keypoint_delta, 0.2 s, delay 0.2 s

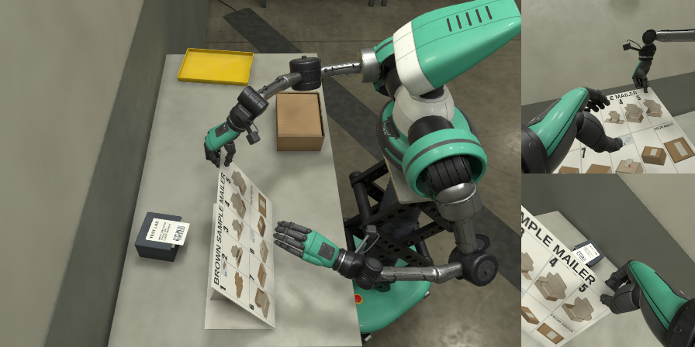R -108 955 820, 6 100 0, -98 6 -18, 0, tips 16 38 124, 21 53 125, 4 52 124, -12 49 122, -28 52 109. L 75 1003 620, -69 46 56, 58 81 5, 70, tips 15 -4 124, 21 -89 125, 4 -89 125, -12 -90 122, -28 -91 109. Base. Camera 1208, 0 77 63, 100 0 0

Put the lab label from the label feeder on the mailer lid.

R499501554503499501494500499t502521492i499489495m500498499r500498499l500500500 L500500500498496500503504501t500500500i500499500m500500500r500500500l500500500
